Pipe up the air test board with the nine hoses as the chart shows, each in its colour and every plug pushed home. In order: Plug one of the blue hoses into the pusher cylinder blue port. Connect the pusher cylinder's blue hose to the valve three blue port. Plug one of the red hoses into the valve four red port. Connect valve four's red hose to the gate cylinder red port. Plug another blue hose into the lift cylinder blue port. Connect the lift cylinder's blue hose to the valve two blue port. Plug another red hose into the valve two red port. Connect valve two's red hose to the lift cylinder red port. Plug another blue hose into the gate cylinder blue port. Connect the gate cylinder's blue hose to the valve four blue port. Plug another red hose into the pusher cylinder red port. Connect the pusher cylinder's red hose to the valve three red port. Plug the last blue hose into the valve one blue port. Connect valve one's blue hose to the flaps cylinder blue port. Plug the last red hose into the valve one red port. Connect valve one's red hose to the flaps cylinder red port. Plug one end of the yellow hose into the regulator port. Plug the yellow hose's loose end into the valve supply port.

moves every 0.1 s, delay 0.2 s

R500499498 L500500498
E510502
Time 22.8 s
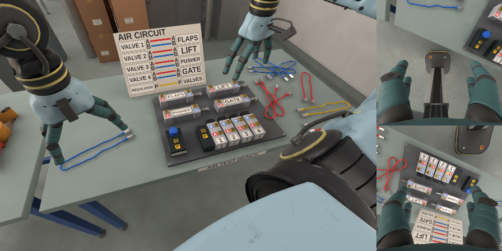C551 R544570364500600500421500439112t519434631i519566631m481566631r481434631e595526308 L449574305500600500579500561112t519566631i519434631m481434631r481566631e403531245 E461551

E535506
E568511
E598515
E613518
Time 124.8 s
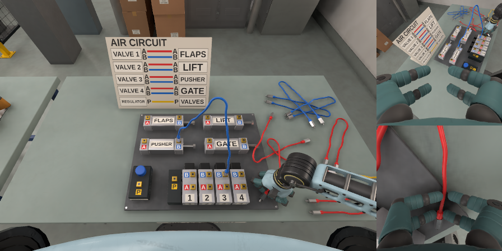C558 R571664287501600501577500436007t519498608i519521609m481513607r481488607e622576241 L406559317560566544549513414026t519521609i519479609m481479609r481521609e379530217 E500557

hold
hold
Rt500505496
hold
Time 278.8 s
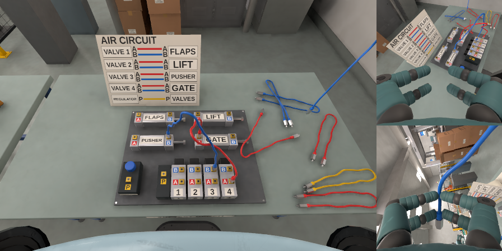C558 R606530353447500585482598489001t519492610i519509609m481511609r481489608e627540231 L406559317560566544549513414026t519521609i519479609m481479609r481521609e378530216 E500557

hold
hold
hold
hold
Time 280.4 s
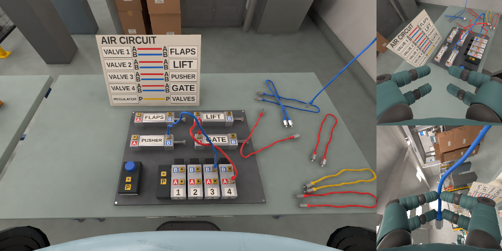C558 R606530353447500585482598489001t519492610i519509609m481511609r481489608e627540231 L406559317560566544549513414026t519521609i519479609m481479609r481521609e378530216 E500557

hold
hold
hold
hold
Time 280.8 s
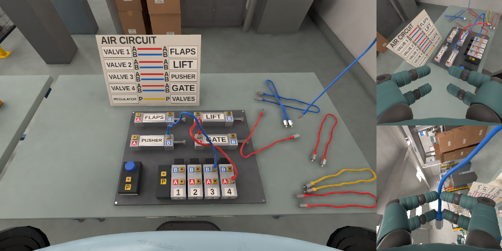C558 R606530353447500585482598489001t519492610i519509609m481511609r481489608e627540231 L406559317560566544549513414026t519521609i519479609m481479609r481521609e378530216 E500557

hold
hold
hold
hold
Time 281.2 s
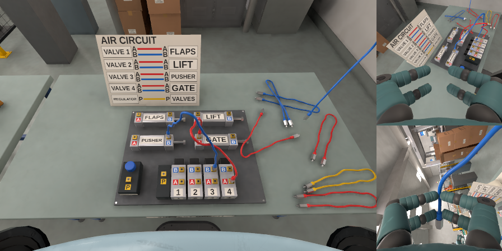C558 R606530353447500585482598489001t519492610i519509609m481511609r481489608e627540231 L406559317560566544549513414026t519521609i519479609m481479609r481521609e378530216 E500557

hold
hold
hold
hold
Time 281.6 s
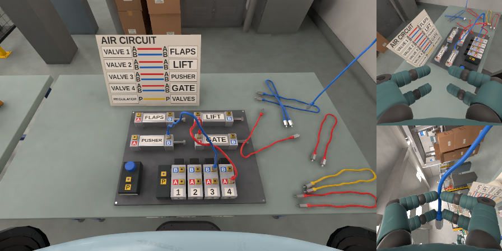C558 R606530353447500585482598489001t519492610i519509609m481511609r481489608e627540231 L406559317560566544549513414026t519521609i519479609m481479609r481521609e378530216 E500557

R495498482501497494500
R490496464502494487500
R486495448503492482500
R484495440504491480500
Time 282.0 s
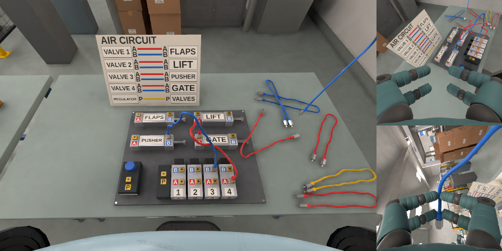C558 R605530352446501584484598489001t519492610i519509609m481511609r481489608e626539230 L406559317560566544549513414026t519521609i519479609m481479609r481521609e378530216 E500557

R482499437505490479500
R481504438506490478500
R481516444505490477500
R481529453504490477500
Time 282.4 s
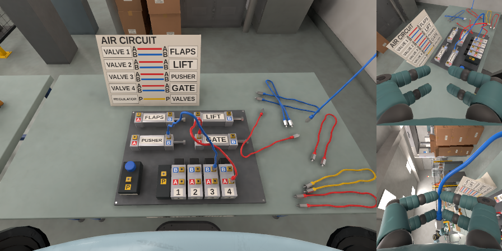C558 R600529334440510580507599493001t519492610i519509609m481511609r481489608e622533215 L406559317560566544549513414026t519521609i519479609m481479609r481521609e378531217 E500557

R483544467502491477500
R485554480501492478500
R488559493501493479500
R488561502501493480500
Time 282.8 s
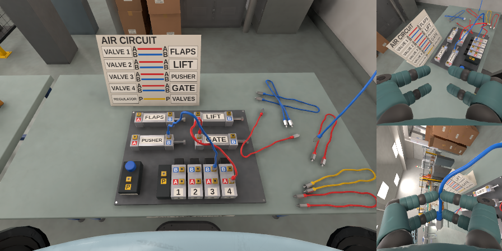C558 R593538317437522574534594500001t519492610i519509609m481511609r481489608e615533201 L406559317560566544549513414026t519521609i519479609m481479609r481521609e378531217 E500557

R486560509502493481500
R484559514503494481500
R481557519505494481500
R479554522507495481500
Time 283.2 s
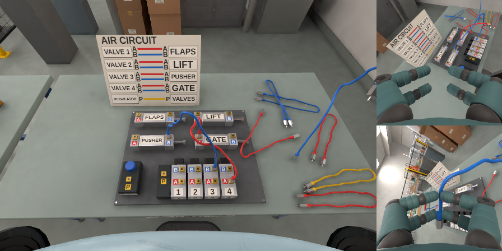C558 R589559316438536570555584505001t519492610i519509609m481511609r481489608e616534202 L406559317560566544549513414026t519521609i519479609m481479609r481521609e378530217 E500557

R476552524509495482500
R473550526511496482500
R471548527513496483500
R469546527515497484500
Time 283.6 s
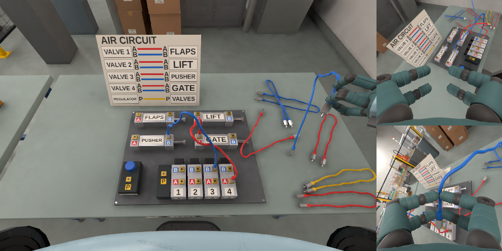C558 R582579324442544568571569516000t519492610i519509609m481511609r481489609e622536212 L406559317560566544549513414026t519521609i519479609m481479609r481521609e378530217 E500557

R468544527518498485500
R467543527520499486500
R466543527522500487500
R465542527524500488500
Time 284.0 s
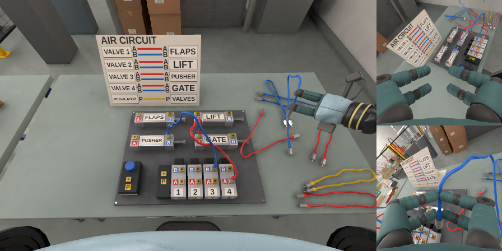C558 R571596334447543573581550529000t519492610i519508609m481511609r481489609e627543228 L406559317560566544549513414026t519521609i519479609m481479609r481521609e378530217 E500557

R465543525525502489500
R466544524527504489500e483542560
R469548520528506488500
R472549519528508488500
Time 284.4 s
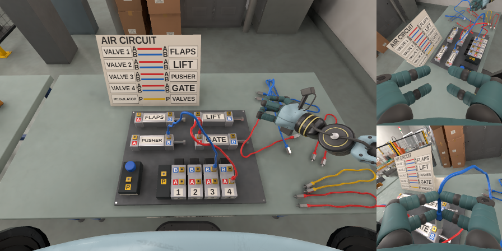C558 R560610344452530583587528540000t519492610i519508608m481511609r481489609e627556246 L406559317560566544549513414026t519521609i519479609m481479609r481521609e378530216 E500557

R474543525521507491500
R476532535
R480517540
R484507538
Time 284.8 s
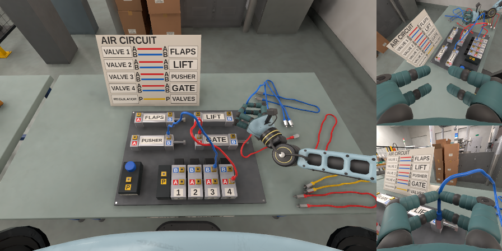C558 R550626353461508592592503539000t519492610i519508608m481511609r481489609e617573265 L406559317560566544549513414026t519521609i519479609m481479609r481521609e379530216 E500557

R490501526500501500500
hold
hold
hold
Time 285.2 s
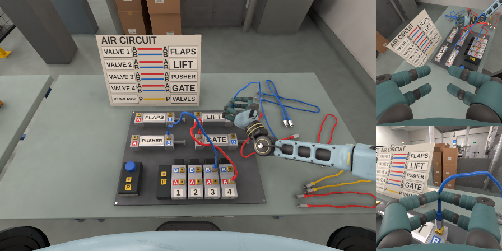C558 R543631365462505592593500538000t519492610i519508608m481511609r481489609e608580274 L406559317560566544549513414026t519521609i519479609m481479609r481521609e379530216 E500557

hold
hold
hold
hold
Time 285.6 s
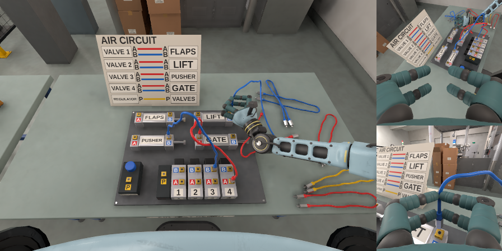C558 R543631366463505593593500537000t519492610i519508608m481511609r481489609e607580275 L406559317560566544549513414026t519521609i519479609m481479609r481521609e379530216 E500557

R502500499
R502500500
hold
hold
